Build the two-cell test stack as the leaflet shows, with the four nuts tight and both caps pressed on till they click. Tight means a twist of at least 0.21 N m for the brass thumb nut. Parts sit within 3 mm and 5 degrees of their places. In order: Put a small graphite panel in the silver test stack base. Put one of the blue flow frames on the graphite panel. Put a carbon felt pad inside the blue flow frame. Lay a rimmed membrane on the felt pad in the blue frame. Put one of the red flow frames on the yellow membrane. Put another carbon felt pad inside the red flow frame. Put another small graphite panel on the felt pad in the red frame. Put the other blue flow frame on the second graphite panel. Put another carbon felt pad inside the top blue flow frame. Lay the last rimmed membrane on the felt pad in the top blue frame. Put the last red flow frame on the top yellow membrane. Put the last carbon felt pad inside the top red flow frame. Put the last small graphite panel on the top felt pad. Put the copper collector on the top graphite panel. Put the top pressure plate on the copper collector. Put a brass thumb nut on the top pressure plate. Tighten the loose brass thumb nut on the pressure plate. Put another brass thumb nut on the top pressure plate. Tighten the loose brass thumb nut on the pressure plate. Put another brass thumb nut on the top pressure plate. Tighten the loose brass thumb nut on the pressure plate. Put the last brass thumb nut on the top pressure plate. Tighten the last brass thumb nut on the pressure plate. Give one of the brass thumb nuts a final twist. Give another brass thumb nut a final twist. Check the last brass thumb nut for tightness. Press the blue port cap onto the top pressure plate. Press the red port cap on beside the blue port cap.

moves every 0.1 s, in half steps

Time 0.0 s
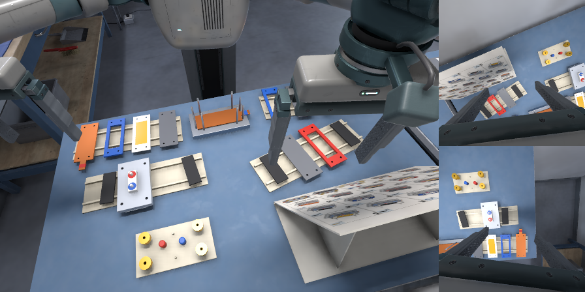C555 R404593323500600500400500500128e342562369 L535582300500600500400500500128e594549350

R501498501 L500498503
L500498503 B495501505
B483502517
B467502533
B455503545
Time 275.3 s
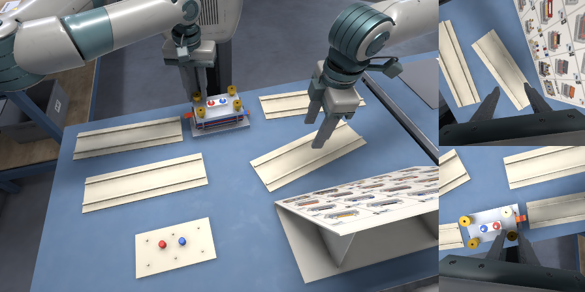C555 R476625383500600500400500504034e403556342 L554622342500600500502500400068e624561388

R499498501500358500500
R499498501500358500500
R497498503500358500500
R497500503500358500500e500512500
R497500503500358500500
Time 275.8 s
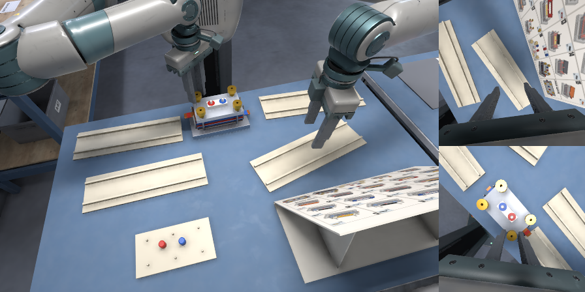C555 R476625383500600500448500415034e403559342 L554622342500600500502500400068e624561388

R497500503499358499500
R497500503499360499466
R497500503500424500500
R497498503499516501500e499498499
R497498503500594500500
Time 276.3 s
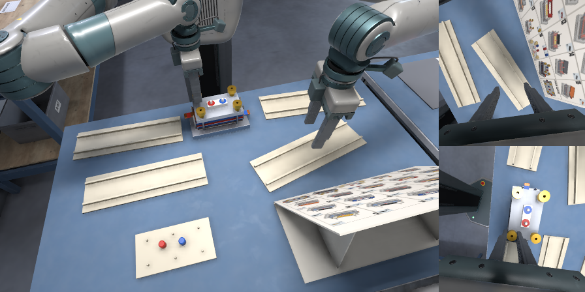C555 R476625383500600500516500401025e403561342 L554622342500600500502500400068e624561388

R496498501500630500500e497482503
R496498501500640500500
R497498503500642500500
R497498503500642500500
R499498501500642500500
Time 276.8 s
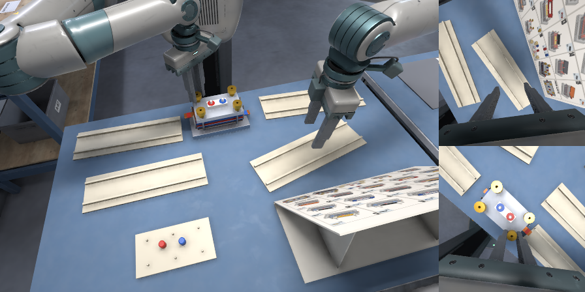C555 R476625384500600500425500434025e402558342 L554622342500600500502500400068e624561388

R499498501500642500500e501486501
R499498501500642500500
R499496501500642500500
R499498501500642500500
R499498501500642500500e499484501
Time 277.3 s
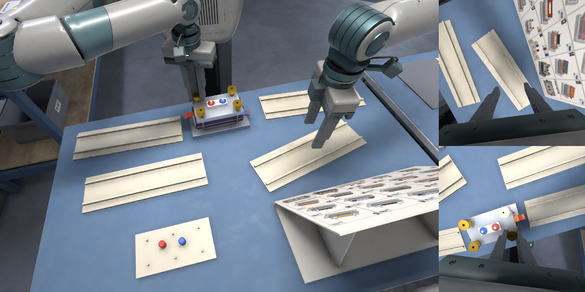C555 R476625384500600500406500533025e403556342 L554622342500600500502500400068e624561388

R499498501500644500500
R499498501500644500500
R499498501500642500500
R497498500500642500500e496488501
R497498500500642500500
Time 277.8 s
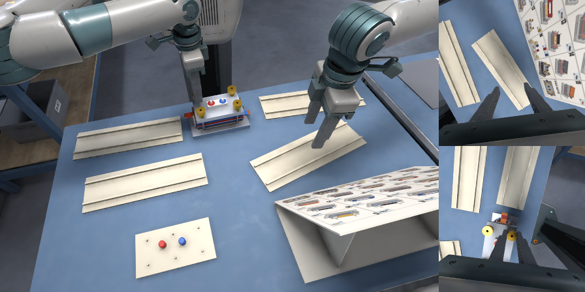C555 R477625383500600500483500599025e403553342 L554622342500600500502500400068e624561388

R497498500500642500500
R497498500500642500500
R497496500500642500500e497484503
R496496501500642500500
R496496501499642499500
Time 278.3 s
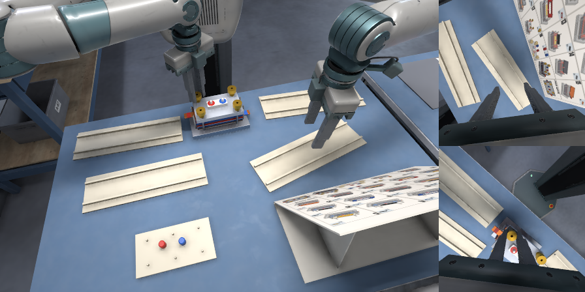C555 R476625383500600500578500563025e403550343 L554622342500600500502500400068e624561388

R496496501499644499500
R496498501500644500500e498484504
R497498503500642500500
R497498503500642500500
R499498501500600500514
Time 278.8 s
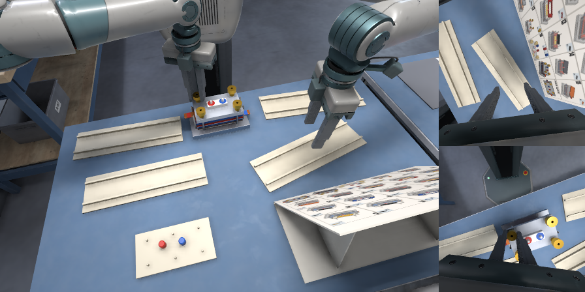C555 R476626383500600500593500463025e403547343 L554622342500600500502500400068e624561388

R499498501500512500509
R499498501500428500500e496506498
R497498503500378500500
R497498503499362499500
R498500504499358499500
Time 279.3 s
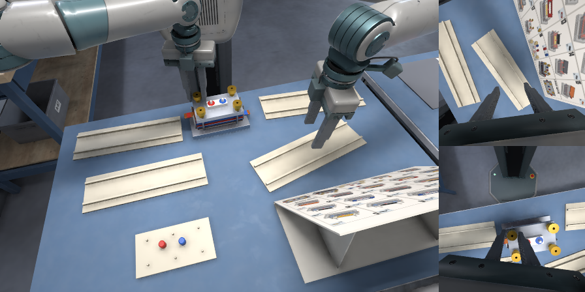C555 R476625383500600501600500500034e403548343 L554622342500600500502500400068e624561388

R499500501499358499500e500514500
R499498501500358500500
R499498501500358500500
R500498503500358500500
R500500503500356500500e497514497
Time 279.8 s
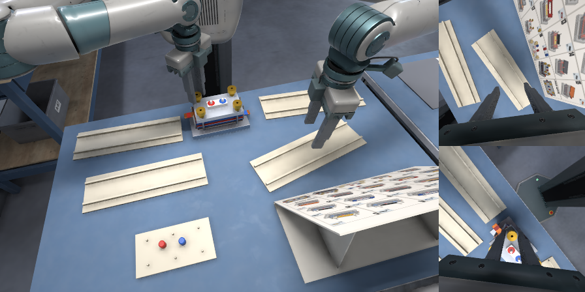C555 R476625383500600500549500587034e403551343 L554622342500600500502500400068e624561388

R500498503500356500500
R499498501500358500500
R497498503500358500500
R496500501500358500500e497514500
R497500503500358500500
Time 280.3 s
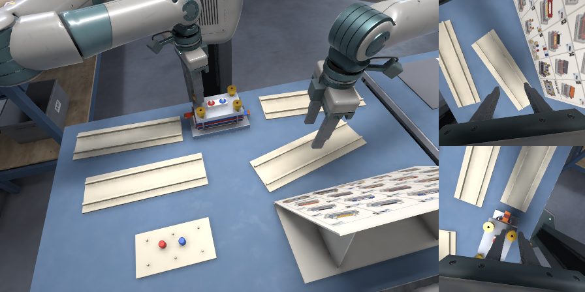C555 R476625383499600500447500585034e403554342 L554622342500600500502500400068e624561388

R499498501500358500500
R499498501500358500500
R499498501500358500500e493512498
R497498503500358500500
R497498503500358500500
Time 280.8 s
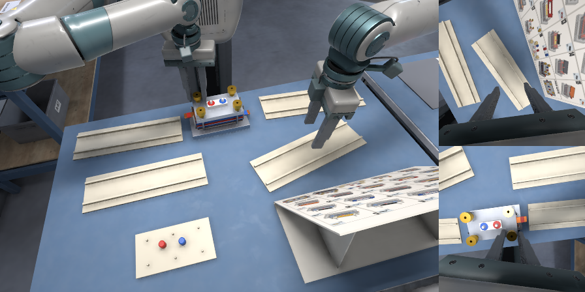C555 R476625383500600500400500495034e403556342 L554622342500600500502500400068e624561388

R497498503500358500500
R499498501500358500500e497512500
R499498501500358500500
R499498501500358500500
R500498503500358500500e503510500
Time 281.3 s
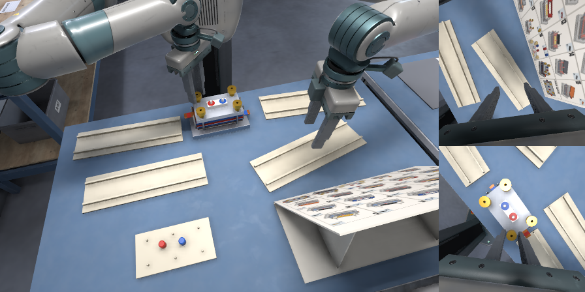C555 R476625383500600500455500411034e402559342 L554622342500600500502500400068e624561388

R500500503500358500500
R497500503500368500500
R497500503499410499500
R497498503499454499500
hold
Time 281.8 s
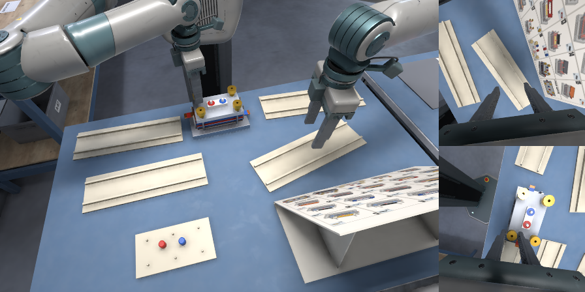C555 R476625383500600500534500406034e403561342 L554622342500600500502500400068e624561388

hold
hold
R499500501500508500466
R499498501500548500500
R499498501500592500500e499488501
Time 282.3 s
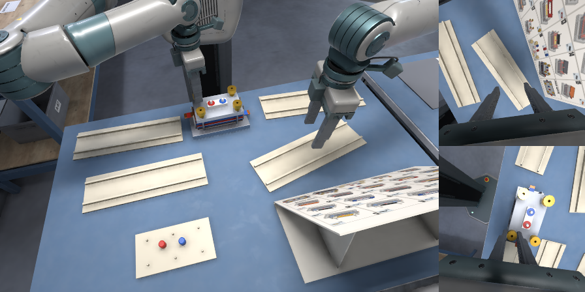C555 R476625383500600500528500404026e403561342 L554622342500600500502500400068e624561388

R499498501500624500500
R499498501500638500500
R499498501500642500500
R499498501500642500500e499486501
R499498501500642500500
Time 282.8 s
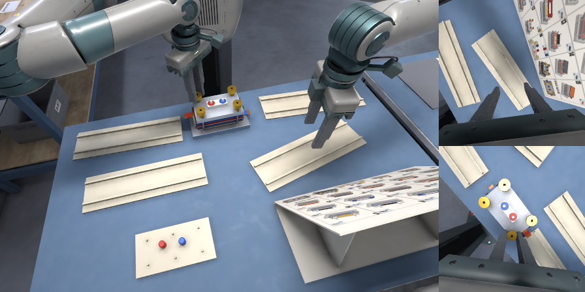C555 R476625384500600500435500424025e403558342 L554622342500600500502500400068e624561388

R499498501500642500500
R496498501500642500500
R496498501500642500500e493486501
R496498501500642500500
R496498501500644500500
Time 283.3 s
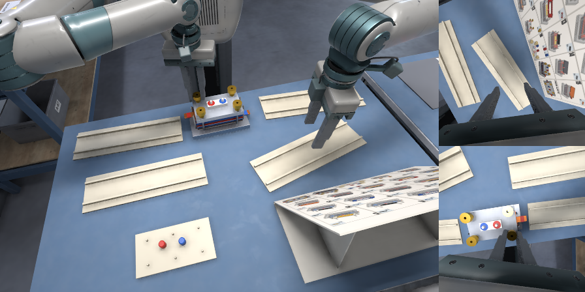C555 R476625384500600500402500519025e403555342 L554622342500600500502500400068e624561388

R497498500500644500500
R497498500500642500500e499488501
R497498500500642500500
R497498500500642500500
R497498500500642500500e496486501
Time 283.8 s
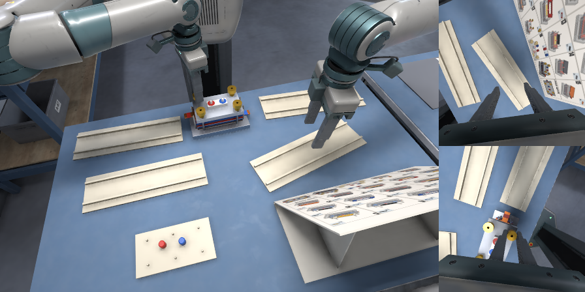C555 R477625383500600500469500595025e403553342 L554622342500600500502500400068e624561388

R497498500500642500500
R497498503500642500500
R497498503500644500500
R497496503500644500500e497482503
R497498503500642500500
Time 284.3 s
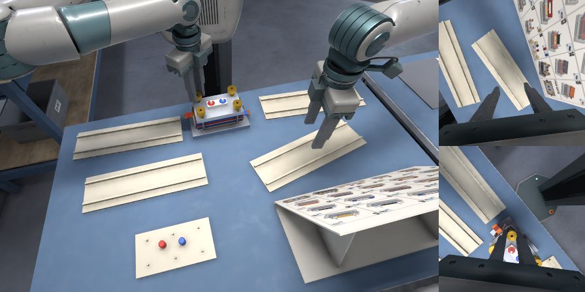C555 R476625383500600500568500573025e403550343 L554622342500600501502501400068e624561388

R497498503500642500500
R497496503500642500500
R497496503500642500500
R497496503500642500500e501480504
R497496503500640500515
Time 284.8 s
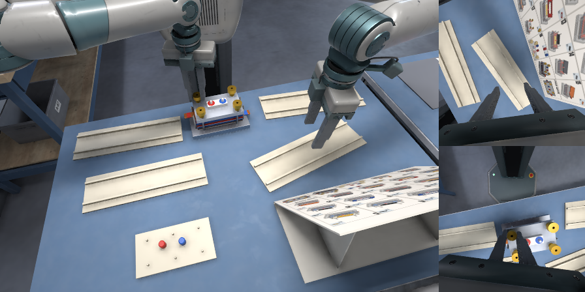C555 R476626383500600500597500477025e403547343 L554622342500600500502500400068e624561388

R497496503500576500509
R497494503500484500500
R499496501500406500500
R499500501500370500500
R499500501500360500500e499514499
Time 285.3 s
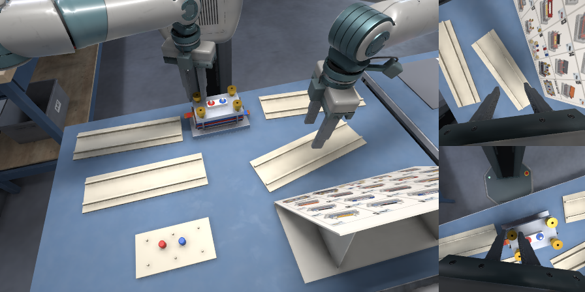C555 R476625383500600500599500486034e403547343 L554622342500600500502500400068e624561388

R499500501499358499500
R499498501499358499500
R499498501500358500500
R499500501500358500500e499516499
R500500503500358500500
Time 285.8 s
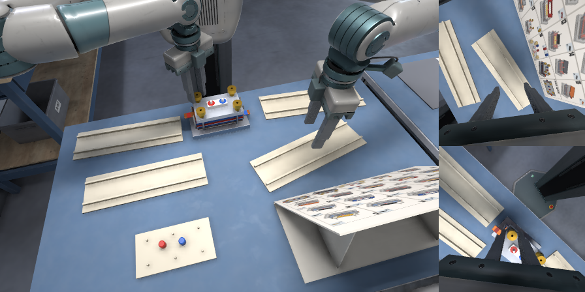C555 R476625383500600500561500579034e403550343 L554622342500600500502500400068e624561388

R500500503500358500500
R498498504500358500500
R497498503500358500500e496512498
R497498503500358500500
R497498503500358500500
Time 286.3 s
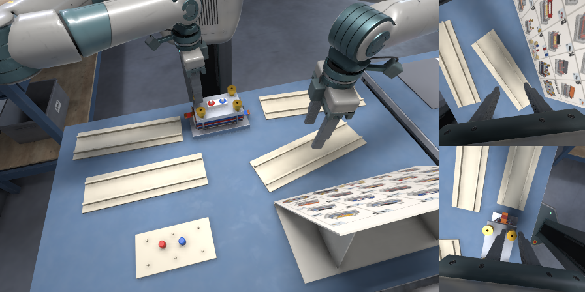C555 R476625383500600500461500592034e403553342 L554622342500600500502500400068e624561388

R499500501500358500500
R499500501500358500500e496516498
R499498501500358500500
R499498501500358500500
R500500503500358500500e496510498
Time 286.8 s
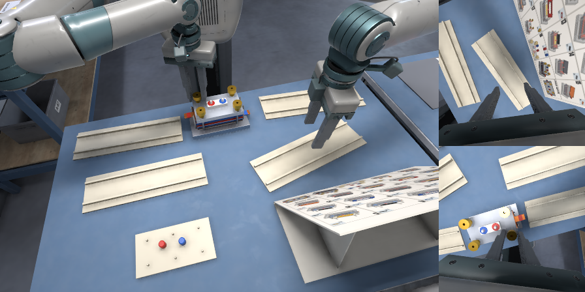C555 R476625383500600500401500511034e403556342 L554622342500600500502500400068e624561388

R500500503500358500500
R497500503500358500500
R497500503500358500500
R497498503500358500500
R499498501500358500500e500508500
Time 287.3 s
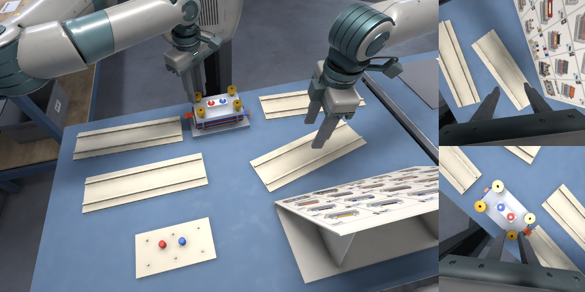C555 R476625384500600500442500418034e403559342 L554622342500600500502500400068e624561388

R500498503500358500500
R499498501500358500500
R499500501499400499466
R499500501499486499500
R499500501499570501500
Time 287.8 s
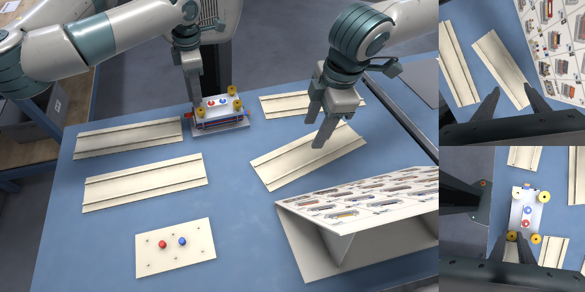C555 R476625383500600500519500402026e403561342 L554622342500600500502500400068e624561388

R499500501499618501500e500486500
R497500500500636500500
R499500501500638500500
R499500501500638500500
R499500501500638500500
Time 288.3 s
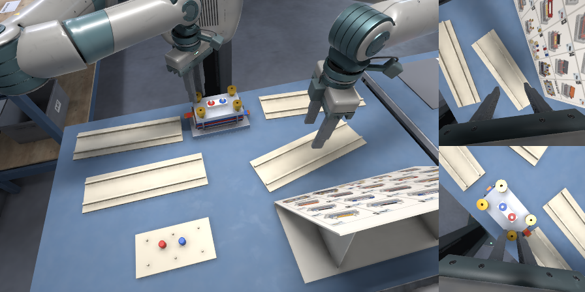C555 R476625383500600500431500427026e403558342 L554622342500600500502500400068e624561388

R499500501500640500500
R497498503500640500500e500486503
R497498503500640500500
R498498504500638500500
R500500503500638500500
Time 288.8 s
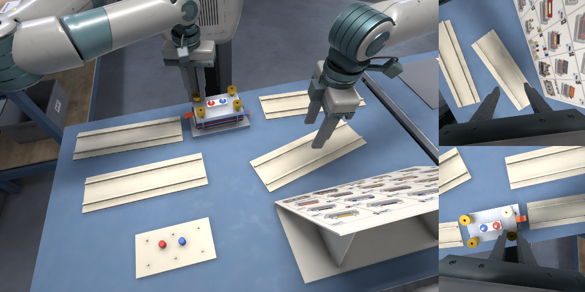C555 R476625383500600500403500522026e402556342 L554622342500600500502500400068e624561388

R500500503500638500500e501486501
R498500504500638500500
R500500503500640500500
R500500503500640500500
R500498503500640500500
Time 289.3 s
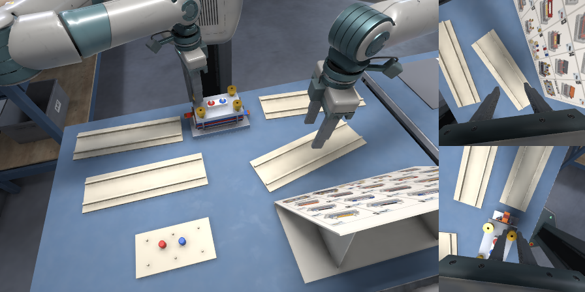C555 R476625383500600500470500595026e403553342 L554622342500600500502500400068e624561388

R500498503500638500500e501488501
R500498503500640500500
R499496501500642500500
R500496500500644500500e493484501
R499496501500642500500
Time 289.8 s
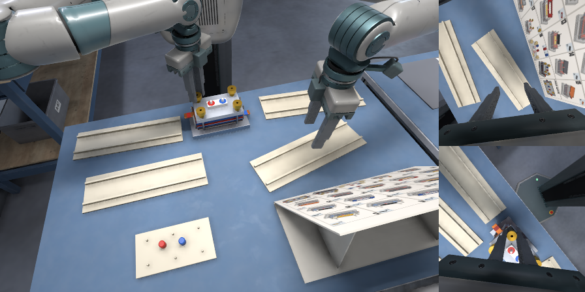C555 R476625383500600500567500574026e403550343 L554622342500600500502500400068e624561388

R499498501499642499500
R499498501499642499500
R499498501499626499500e497486503
R497498500500582500500
R497498503500542500500
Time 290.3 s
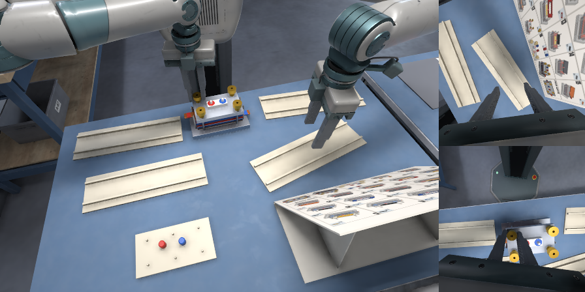C555 R476625383500600500600500492028e403547343 L554622342500600500502500400068e624561388

R497498503
hold
hold
R497498503500502500514
R497498503500502500510
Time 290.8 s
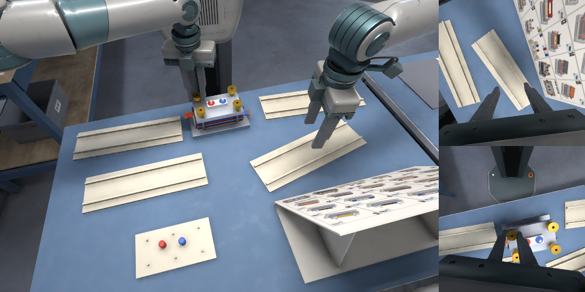C555 R476625383500600500599500486041e403547343 L554622342500600500502500400068e624561388

R499496501500500500500
R499478499500492500500
R499454496500480500500
R499448490500454500500
R499456484500426500500
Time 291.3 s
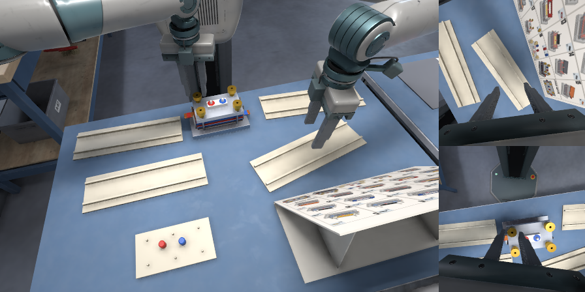C555 R476620382500600500600500497037e402543344 L554622342500600500502500400068e624561388

R501474483500406500500
R501488480500396500500
R504496480500394500500
R504498480499392499500e496522498
R505498482499392499500
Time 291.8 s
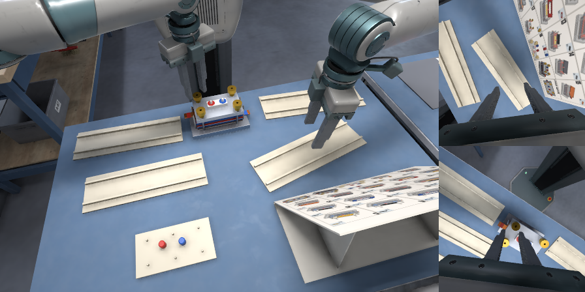C555 R477617378500600501576500566037e400547344 L554622342500600500502500400068e624561388

R504500480499392499500
R504500480500392500500
R504500480500392500500
R504500483500394500500
R504498483500394500500
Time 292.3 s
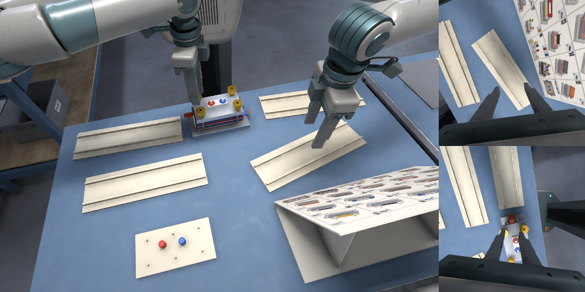C555 R479617373500600500505500600037e400552343 L554622342500600500502500400068e624561388

R504498483500394500500e499516499
R504500480499392499500
R502502479499394499500
R502504482499396499500
R501512486499410501500
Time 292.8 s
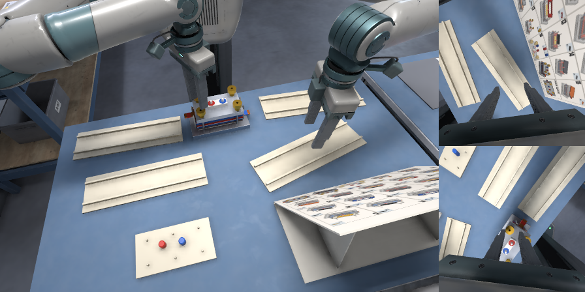C555 R480617369500600500432500574037e399556343 L554622342500600500502500400068e624561388

R499520490499428501500
R499518496500454500500
R499510499
hold
hold
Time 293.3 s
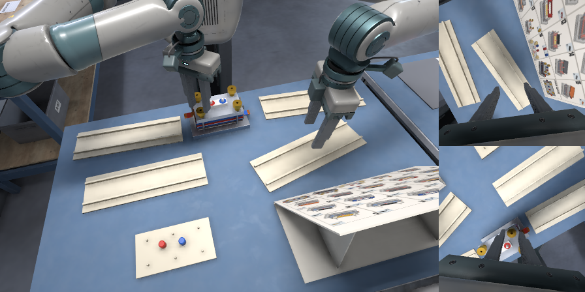C555 R480620367500600500412500547037e399560343 L554622342500600500502500400068e624561388

hold
R497508503
R497518503
R498526504
R500526503499508501463
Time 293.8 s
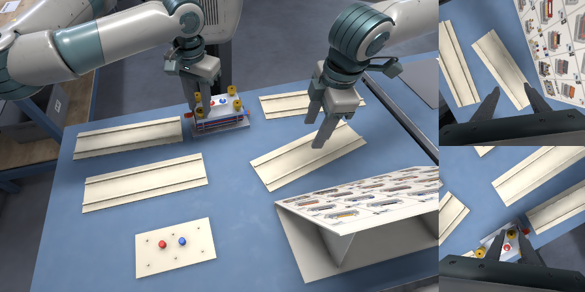C555 R480623368500600500412500547037e399562342 L554622342500600500502500400068e624561388

R500518503499546501500
R500510503500590500500
R499508501499622499500e494498500
R499508501499636499500e494496500
R497506500500640500500e494494500
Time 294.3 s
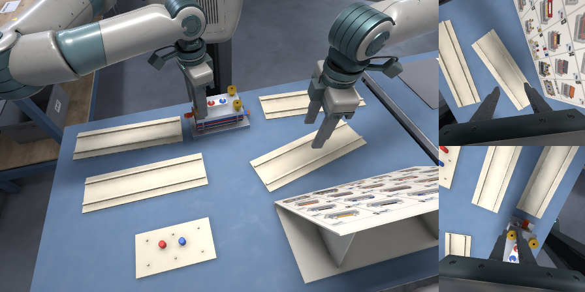C555 R480625368500600499464500593026e399561342 L554622342500600500502500400068e624560388

R497504500500642500500
R497502500500642500500
R497502500499644499500
R499502501499644499500
R497502500499644499500e496492501
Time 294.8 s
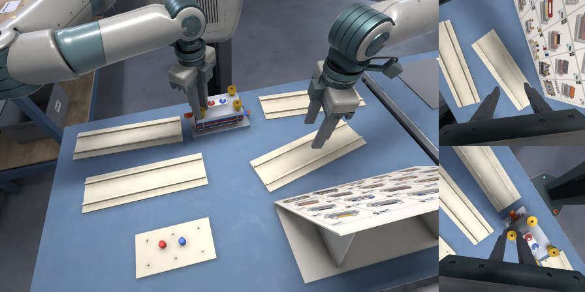C555 R480625367500600500561500579026e399560342 L554622342500600500502500400068e624560388

R497502500500646500500
R497502500500646500500
R497502500500624500500
R499500501500580500500
hold
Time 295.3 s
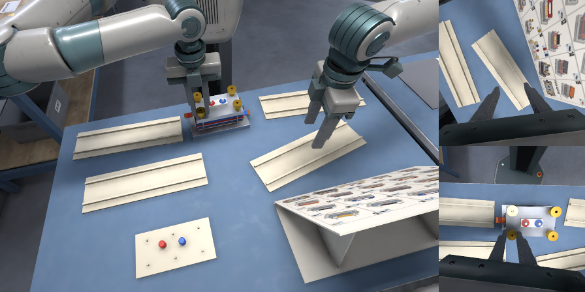C555 R480625367500600500600500507026e399559343 L554622342500600500502500400068e624560388

hold
hold
hold
R497500503500504500515
R497500503500504500511
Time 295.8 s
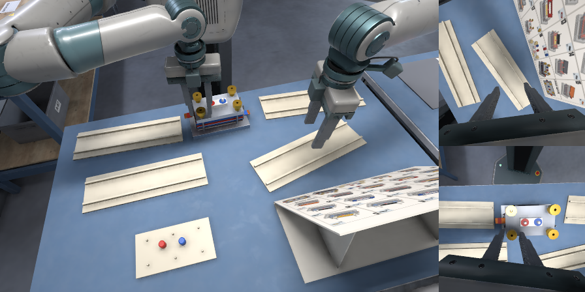C555 R480625367500600501600500505041e399559343 L554622342500600500502500400068e624560388

R497496503
R500474506499496501500
R502450509497484500500
R512438516500454500500
R520440522500424500500
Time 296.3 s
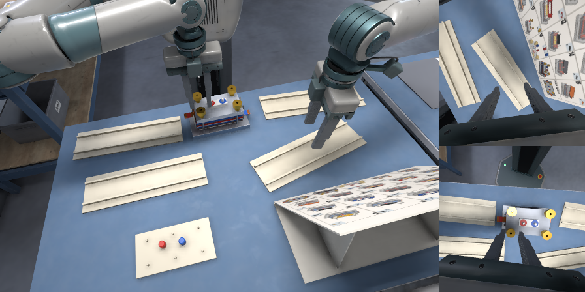C555 R481618369500600500598500520037e400555343 L554622342500600500502500400068e624560388

R530458530500404500500
R534476534500396500500
R534492534500392500500
R534498534500392500500
R534502534500392500500
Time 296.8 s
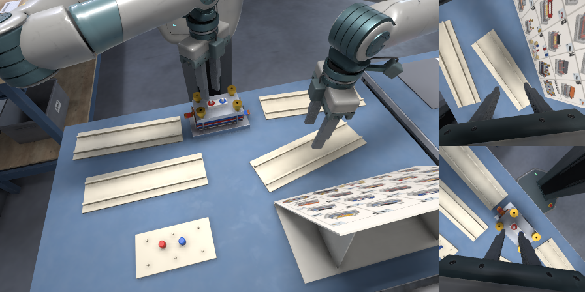C555 R489614375500600500556500583037e411554342 L554622342500600500502500400068e624560388

R534506534500392500500
R534506534500392500500
R535506536500392500500
R535504536500392500500
R534502537500392500500
